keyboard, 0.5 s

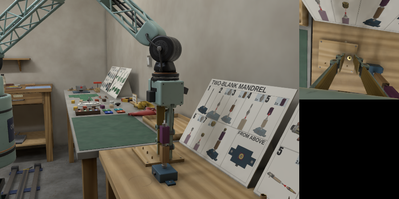R 51 306 855, 0 100 0, 33 0 -94, 38. Camera 346, 0 15 99, 100 0 0

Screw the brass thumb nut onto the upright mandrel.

> f2
